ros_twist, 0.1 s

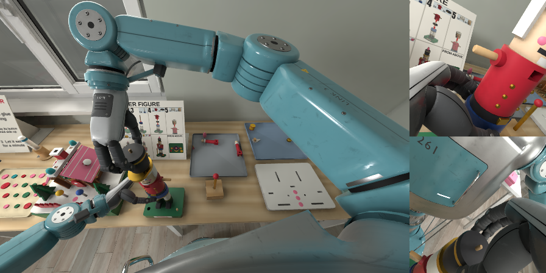R 326 87 368, -1 -1 -100, -94 35 0, 46, tips 15 16 124, 24 77 125, 6 77 125. L 330 93 153, -26 -90 -35, -96 28 0, 48, tips 15 -15 124, 24 -78 126, 6 -78 126. Base. Head -16 48. Camera 112 -21 622, 64 -18 -74, -28 -96 0

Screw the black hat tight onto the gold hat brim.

right_twist: {linear: {x: 0.000, y: 0.003, z: -0.003}, angular: {x: -0.02, y: -0.04, z: -1.81}}
right_gripper: {position: 0.031}
right_thumb: {thumb_x: 0.000, thumb_y: 0.000, thumb_z: 0.000}
right_index: {index_x: 0.000, index_y: 0.000, index_z: 0.000}
right_middle: {middle_x: 0.000, middle_y: 0.000, middle_z: 0.000}
left_twist: {linear: {x: 0.000, y: 0.000, z: 0.000}, angular: {x: 0.00, y: 0.00, z: 0.00}}
left_gripper: {position: 0.033}
left_thumb: {thumb_x: 0.000, thumb_y: 0.000, thumb_z: 0.000}
left_index: {index_x: 0.000, index_y: 0.000, index_z: 0.000}
left_middle: {middle_x: 0.000, middle_y: 0.000, middle_z: 0.000}
cmd_vel: {linear: {x: 0.000, y: 0.000}, angular: {z: 0.00}}
head: {pan: 0.00, tilt: 0.00}
